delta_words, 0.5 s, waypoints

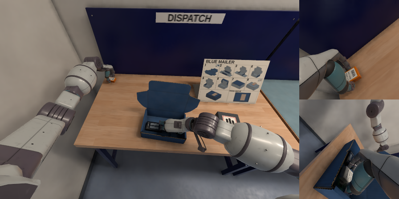R 130 648 341, 7 89 45, -99 0 16, 58, tips 22 19 153, 30 97 155, 6 97 155. L -335 672 818, -1 100 0, -20 0 -98, 40, tips 21 -26 153, 30 -87 155, 6 -87 154. Base. Camera 695, 0 76 65, 100 0 0

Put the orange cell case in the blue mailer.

R left 12 up 25 away 24 open 3t500499500i500502500m500502500 L right 9 up 32 near 15 close 15t501484497i500511498m500505499 B500500500
